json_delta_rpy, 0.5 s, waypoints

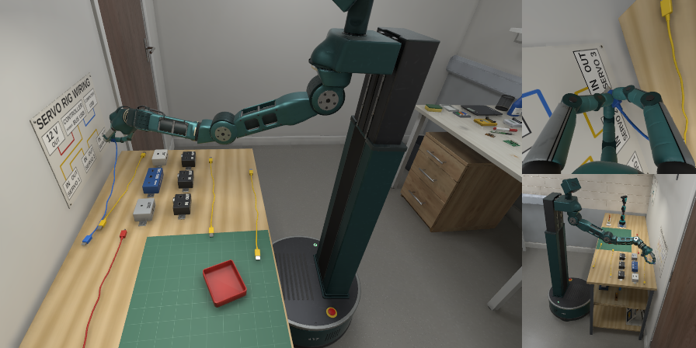R 836 -134 159, 65 -24 -72, -39 71 -59, 4, tips 0 -2 145, 13 8 150, -13 7 150. Base. Camera 324 857 701, -6 -82 -57, -100 3 6

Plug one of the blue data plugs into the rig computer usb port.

{"arm": {"position": {"x": -5.0, "y": -50.8, "z": 39.0}, "rotation": {"roll": 28.9, "pitch": -6.3, "yaw": -20.5}, "grip": 0.14, "thumb": {"thumb_x": 0.0, "thumb_y": 4.6, "thumb_z": -3.1}, "index": {"index_x": -38.0, "index_y": -17.0, "index_z": -35.6}, "middle": {"middle_x": 37.4, "middle_y": -16.9, "middle_z": -33.8}}}
